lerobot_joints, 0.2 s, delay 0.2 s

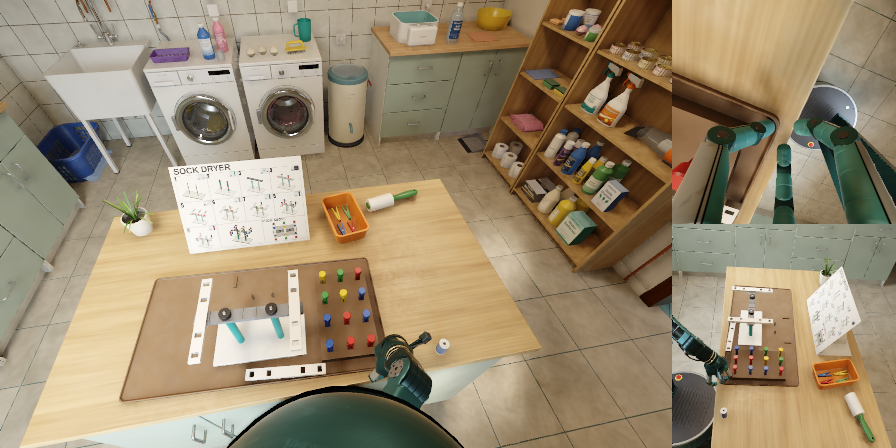R joints 32 -12 104 29 -59 136, 354 -110 883, 5 1 -100, -100 -8 -5, 28, tips 0 -22 152, 19 11 152, -19 11 152. Torso joints 842. Base. Head 5 49. Camera 106 7 1735, 66 5 -75, 8 -100 0
{"j1.pos": 31.8, "j2.pos": -12.1, "j3.pos": 103.9, "j4.pos": 28.8, "j5.pos": -58.5, "j6.pos": 135.7, "grip.pos": 19, "thumb_x.pos": 0.0, "thumb_y.pos": -21.8, "thumb_z.pos": 152.4, "index_x.pos": 19.2, "index_y.pos": 11.1, "index_z.pos": 152.4, "middle_x.pos": -19.3, "middle_y.pos": 11.2, "middle_z.pos": 152.4, "t1.pos": 842.5, "forward.pos": 0.0, "left.pos": 0.0, "turn_left.pos": 0.0, "pan.pos": 4.6, "tilt.pos": 48.9}

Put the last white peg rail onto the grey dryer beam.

{"j1.pos": 33.3, "j2.pos": -11.4, "j3.pos": 102.1, "j4.pos": 30.1, "j5.pos": -58.3, "j6.pos": 133.4, "grip.pos": 19, "thumb_x.pos": 0.0, "thumb_y.pos": -22.0, "thumb_z.pos": 152.4, "index_x.pos": 19.2, "index_y.pos": 11.5, "index_z.pos": 152.4, "middle_x.pos": -18.7, "middle_y.pos": 11.2, "middle_z.pos": 152.4, "t1.pos": 842.4, "forward.pos": 0.0, "left.pos": 0.0, "turn_left.pos": 0.0, "pan.pos": 4.6, "tilt.pos": 48.9}
